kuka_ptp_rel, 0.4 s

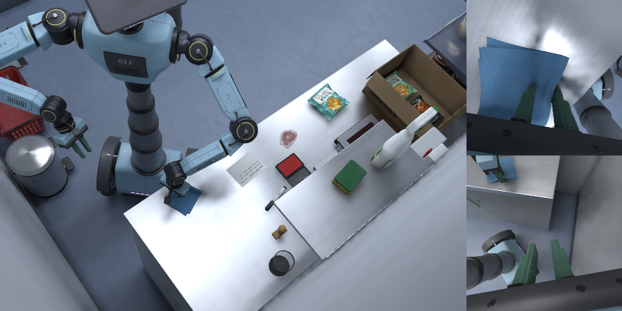R joints 83 57 -105 137 -126 52 22, 343 -124 1134, 29 42 -86, 91 -41 11, 22. L joints 44 43 -80 98 -127 74 34, 373 213 925, 0 0 -100, -40 -92 0, 25. Torso joints 516. Camera 1000 320 2644, -44 6 -90, -11 99 12

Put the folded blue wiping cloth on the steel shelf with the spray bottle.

R: PTP_REL {A1 0.00, A2 0.04, A3 0.00, A4 0.06, A5 -0.03, A6 0.02, A7 0.02}
L: PTP_REL {A1 0.12, A2 0.63, A3 0.15, A4 -0.12, A5 0.16, A6 -0.27, A7 -0.69}
L: GRIP(11.6)
